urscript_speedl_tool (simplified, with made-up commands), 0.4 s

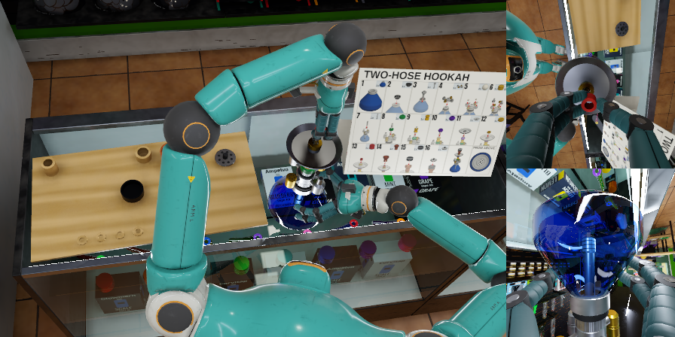R 212 1105 635, -86 42 29, -31 2 -95, 93, tips 0 -56 145, 12 61 147, -12 48 146. L 202 849 650, 0 100 0, 0 0 100, 11, tips 0 15 145, 12 -13 146, -12 -13 146. Base. Camera 1190, 6 84 54, 100 -7 0

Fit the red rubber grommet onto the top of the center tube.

right: speedl(in_tool([0.000, 0.000, 0.000, 0.00, 0.00, 0.00]), a=5)
right: rq_move(98)
right: set_thumb([0.000, 0.000, 0.000])
right: set_index([0.000, 0.000, 0.000])
right: set_middle([0.000, 0.000, 0.000])
left: speedl(in_tool([0.013, -0.015, 0.027, 0.03, -0.06, 0.00]), a=5)
left: rq_move(254)
left: set_thumb([0.000, 0.000, 0.000])
left: set_index([0.000, 0.000, 0.000])
left: set_middle([0.000, 0.000, 0.000])
set_base([0.000, 0.000, 0.000])
